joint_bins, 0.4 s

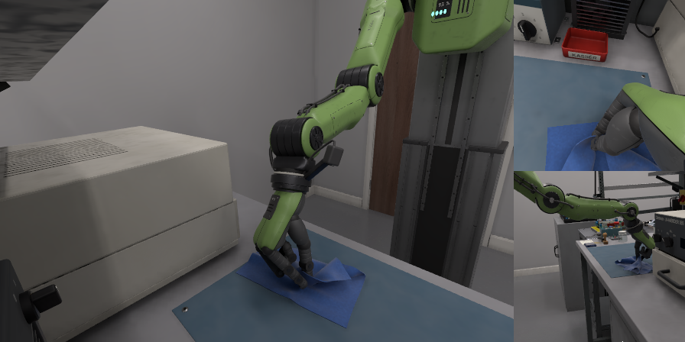R joints 41 -9 41 -58 30, 654 -18 889, -19 39 -90, 91 -27 -31, 0, tips 13 39 125, 17 51 126, 6 45 65, -10 42 57. Torso joints 845. Camera 915 188 1182, -63 -71 -32, -73 68 -7

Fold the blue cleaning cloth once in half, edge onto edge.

130 128 122 133 117 1 128 128 128 128 128 128 128 128 128 128 128 128 128
